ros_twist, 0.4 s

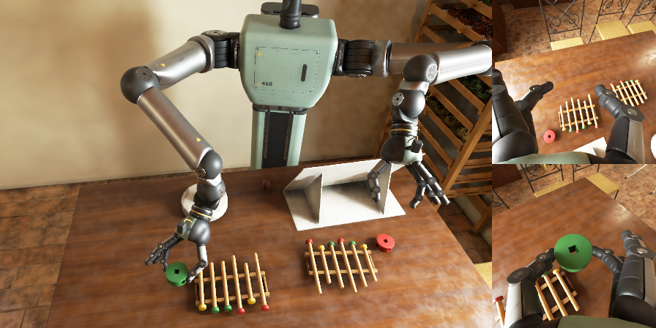R 717 -238 182, 75 -27 -60, -30 -95 6, 50, tips 0 -35 144, 23 78 145, 0 33 146, -23 79 145. L 593 280 402, 74 -7 -67, -9 -100 0, 66, tips 0 43 145, 23 -103 129, 0 -41 147, -23 -102 129. Base. Camera 1199 -26 1036, -73 -6 -68, -11 99 2

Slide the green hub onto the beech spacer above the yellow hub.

right_twist: {linear: {x: -0.014, y: 0.089, z: 0.226}, angular: {x: 0.00, y: -0.03, z: 0.65}}
right_gripper: {position: 0.036}
right_thumb: {thumb_x: 0.000, thumb_y: 0.000, thumb_z: 0.000}
right_index: {index_x: 0.000, index_y: 0.000, index_z: 0.000}
right_middle: {middle_x: 0.000, middle_y: 0.000, middle_z: 0.000}
right_ring: {ring_x: 0.000, ring_y: 0.000, ring_z: 0.000}
left_twist: {linear: {x: 0.000, y: -0.001, z: 0.001}, angular: {x: 0.00, y: 0.00, z: 0.00}}
left_gripper: {position: 0.066}
left_thumb: {thumb_x: 0.000, thumb_y: 0.000, thumb_z: 0.000}
left_index: {index_x: 0.000, index_y: 0.000, index_z: 0.000}
left_middle: {middle_x: 0.000, middle_y: 0.000, middle_z: 0.000}
left_ring: {ring_x: 0.000, ring_y: 0.000, ring_z: 0.000}
cmd_vel: {linear: {x: 0.000, y: 0.000}, angular: {z: 0.000}}
